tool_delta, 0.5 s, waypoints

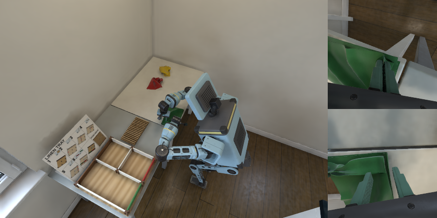R 50 1329 988, 4 100 8, -97 2 24, 39. L 166 1355 936, 11 91 41, -40 41 -82, 3. Base. Camera 2191, 3 77 64, 100 -4 0

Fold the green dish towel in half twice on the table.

R500503497499503458505 L501500500500500500497
